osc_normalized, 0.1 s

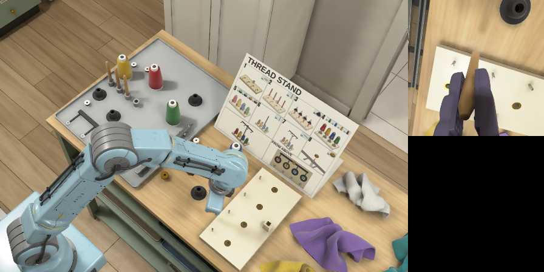R 489 -261 145, -12 21 -97, 87 50 0, 11. Base. Camera -21 -639 1464, 42 34 -84, 66 -75 2

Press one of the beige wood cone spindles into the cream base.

[-0.046, -0.140, -0.015, 0.000, 0.000, 0.000, 0.99, 0.000, 0.000, 0.000]
